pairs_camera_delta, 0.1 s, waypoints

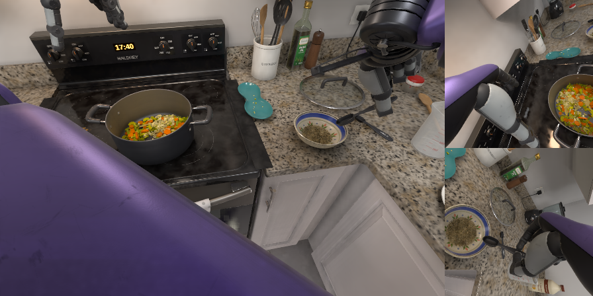R 447 -123 629, 50 66 56, 28 -73 62, 0, tips 30 63 196, 31 99 198, 11 79 110, -18 75 99, -39 73 90. L -377 -337 641, 0 68 73, -57 60 -56, 168, tips 26 19 216, 37 -182 218, 7 -183 219, -22 -184 213, -49 -181 180. Camera 547, -1 -68 -73

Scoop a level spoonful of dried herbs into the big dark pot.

R: position x=-30 y=+3 z=+4 rotation rx=-3.7 ry=+2.6 rz=-12.3 grip=-1 thumb thumb_x=+1 thumb_y=+6 thumb_z=-2 index index_x=+1 index_y=-5 index_z=-2 middle middle_x=+0 middle_y=+0 middle_z=+0 ring ring_x=+0 ring_y=+0 ring_z=+0 little little_x=+1 little_y=+0 little_z=+0 | L: position x=+0 y=+0 z=+0 rotation rx=+0.1 ry=+0.2 rz=-0.1 thumb thumb_x=+0 thumb_y=+0 thumb_z=+0 index index_x=+0 index_y=+0 index_z=+0 middle middle_x=+0 middle_y=+0 middle_z=+0
